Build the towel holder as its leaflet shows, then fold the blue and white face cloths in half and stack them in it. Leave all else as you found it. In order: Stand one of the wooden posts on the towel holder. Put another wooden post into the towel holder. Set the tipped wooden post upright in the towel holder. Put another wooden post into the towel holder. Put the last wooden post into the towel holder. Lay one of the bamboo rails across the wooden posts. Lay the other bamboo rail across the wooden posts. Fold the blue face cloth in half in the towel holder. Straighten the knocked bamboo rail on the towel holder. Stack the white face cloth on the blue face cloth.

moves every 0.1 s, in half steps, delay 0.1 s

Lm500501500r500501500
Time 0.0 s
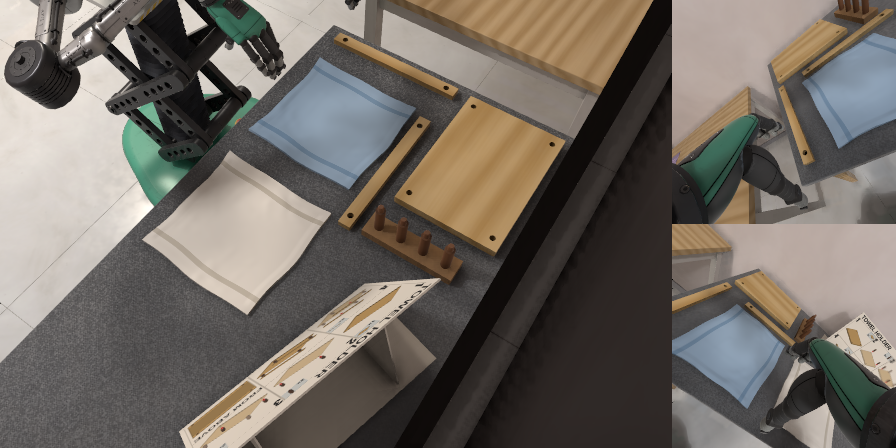C559 R457716468500600500587500450096t515488623i521606624m504606625r487607622l472604602e366701441 L494736536500600500413500549096t515512623i521394624m504394625r487393622l472396602e451753597

L506496504t500494501i500506501m500506500r500506500l500504502e511496507
L515492511500502500500t500489501i500511501m500512500r500512500l500509504e525490520
L527486520500504500500t500489501i500512501m500512500r500512500e538486529
L538482525500506500500t500487500i500512500m500512500r500512500e542482533
L548478531500508500500t500488500i500512500m500512500r500512500l501505503e540480529
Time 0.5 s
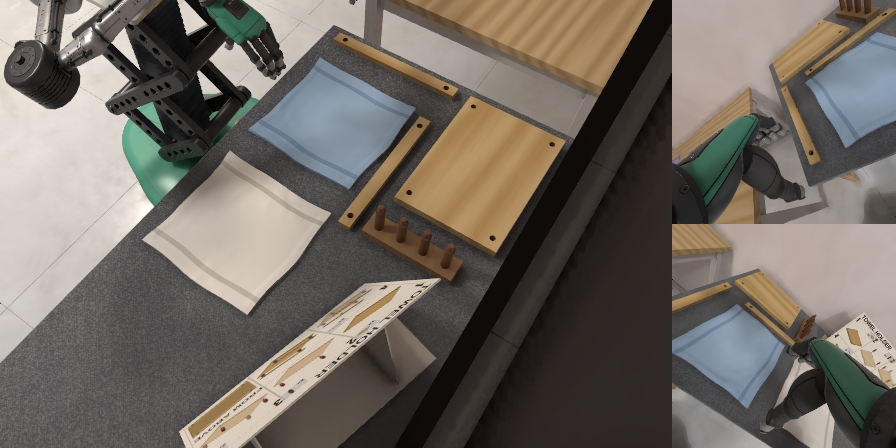C559 R457716468500600500587500450096t515488623i521606624m504606625r487607622l472604602e366701441 L499734540500600501414500552077t515500624i521408626m504407625r488407622l472404606e458750602

L557472536500508500500t500488500i500511500m500512500r500512500l501510503e536478522
L561468540500510500500t500493500i500506500m500508500r500507500l501511503
L563466542500510500500t500487500i500505500m500502500r500505500l500510501
L563468540500510500500t500499500i500502500m500502500l500503500
L559470540500508500500t500497500i500504500m500504500r500504500l500504500
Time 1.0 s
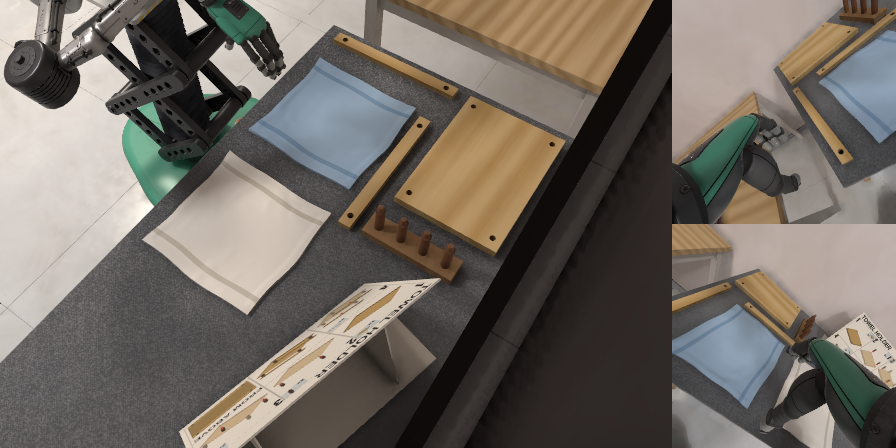C559 R457716468500600500587500450096t515488623i521606624m504606625r487607622l472604602e366701441 L514726550500600501419499559050t515483624i521420626m504418625r488419622l473417609e467744606

L553474534500508498500t501488498i500508499m500506499e534472532
L546476531500506498500t502471493i500516497m500509498e535468544
L538480525500506500500t500496500i500503500m500502500e529470540
L527484518498504500500t499511502i500495501m500498501e520478529
L517490511e511488519
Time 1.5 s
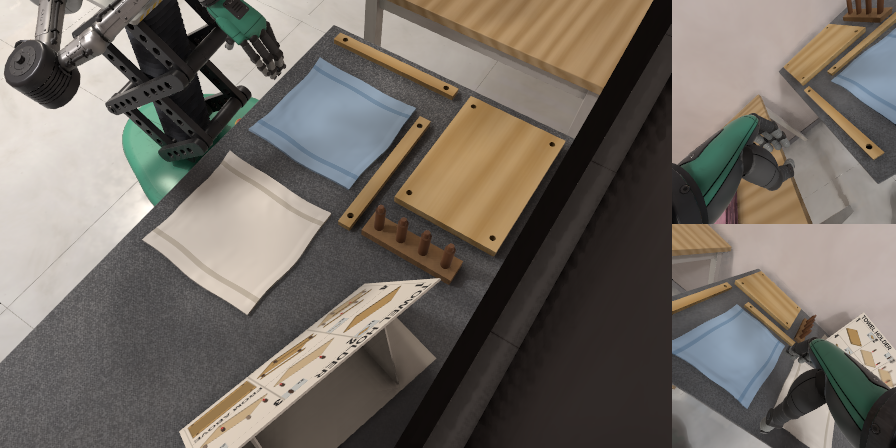C559 R457716468500600500587500450096t515488623i521606624m504606625r487607622l472604602e366701441 L525720557500600500423500564033t516474623i521427625m504424625r488422622l473420609e475737614

hold
hold
hold
hold
B502498500
B507493500
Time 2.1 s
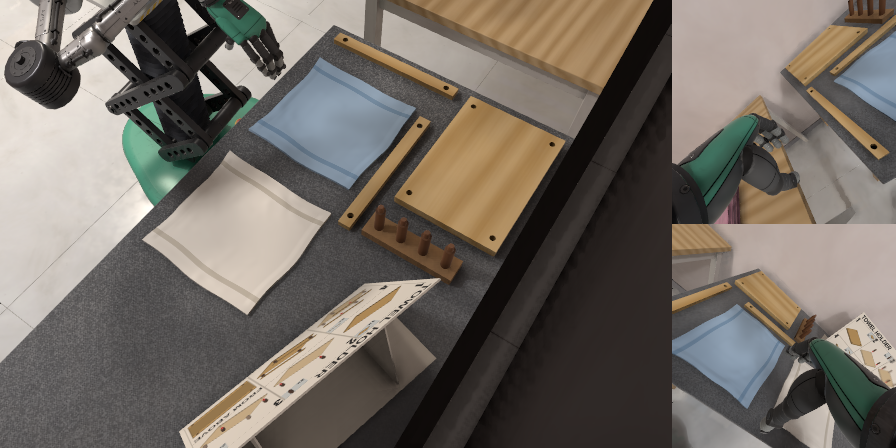C559 R457716468500600500587500450096t515488623i521606624m504606625r487607622l472604602e367701441 L526720558500600500423500563046t515484625i521423626m504422625r488422622l473420609e475736615

R500500498 B513485500
B520478500
B526472500
B532466500
B535461500
